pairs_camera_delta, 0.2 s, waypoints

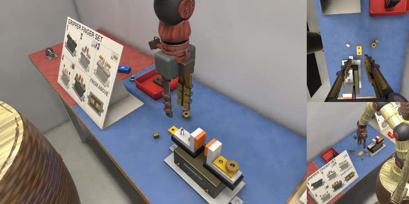R 66 12 609, 9 75 65, 77 -47 44, 44. Camera 554, -9 -75 -66

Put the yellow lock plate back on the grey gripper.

position x=+1 y=+22 z=+38 rotation rx=+0.4 ry=-0.4 rz=-0.2
